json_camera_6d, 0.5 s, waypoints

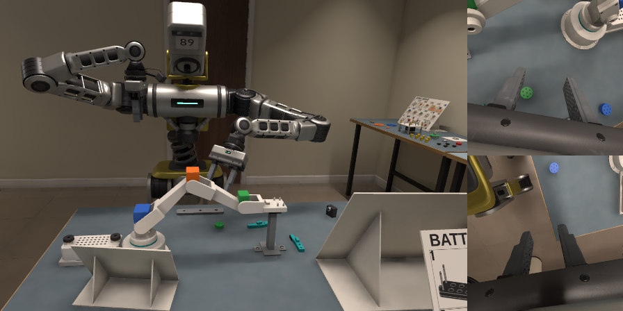R -316 -126 1034, -4 96 28, 8 28 -96, 35. L -50 94 953, -36 88 -30, -91 -26 32, 53. Base. Camera 513, 4 -96 -28
{"right": {"position": [-0.316, -0.126, 1.034], "rotation": [0.996, 0.015, 0.085, 0.077, 0.284, -0.956], "gripper": 0.035}, "left": {"position": [-0.050, 0.094, 0.953], "rotation": [-0.207, -0.389, -0.897, -0.910, -0.261, 0.323], "gripper": 0.053}, "base": [0.000, 0.000, 0.000]}

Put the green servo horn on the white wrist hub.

{"right": {"position": [-0.316, -0.126, 1.034], "rotation": [0.996, 0.016, 0.085, 0.077, 0.284, -0.956], "gripper": 0.035}, "left": {"position": [-0.028, 0.176, 1.003], "rotation": [-0.642, -0.351, -0.681, -0.641, -0.242, 0.729], "gripper": 0.053}, "base": [0.000, 0.000, 0.000]}
